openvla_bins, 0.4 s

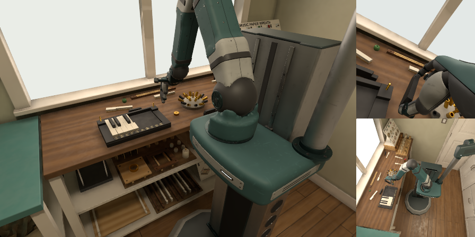R -78 -116 1059, -23 76 61, -19 -65 74, 45, tips 15 6 125, 15 87 125, 7 44 65. Base. Camera 574, 0 -84 -54

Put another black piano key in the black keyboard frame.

70 148 82 128 97 107 80 128 128 128 128 128 128 128 128 127 128 128 128
